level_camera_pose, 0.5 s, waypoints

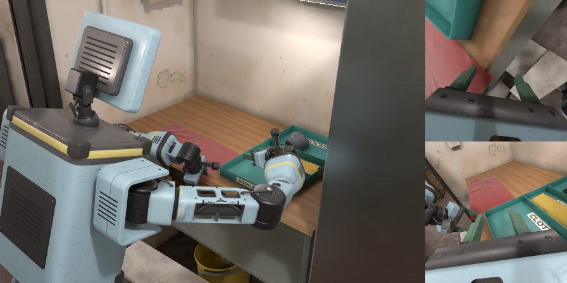R 149 826 1448, -47 36 81, 87 0 50, 55. L -44 978 1483, 19 87 46, -34 50 -80, 84. Base. Camera 969, 0 47 88, 100 0 0
R537706612453536581587500550055 L489744621519587546466550420084 B500500500

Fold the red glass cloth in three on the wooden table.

L489743622522583551468556424064
